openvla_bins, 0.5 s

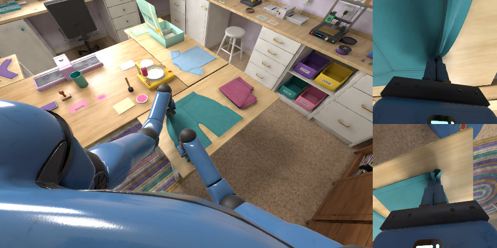R 4 174 846, -1 53 85, -85 44 -28, 6. L -119 -59 992, -1 53 85, -94 28 -18, 7. Base. Head 18 58. Camera 825, 0 -53 -85

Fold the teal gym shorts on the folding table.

131 115 111 135 125 126 20 130 121 117 128 127 121 3 128 128 128 128 128
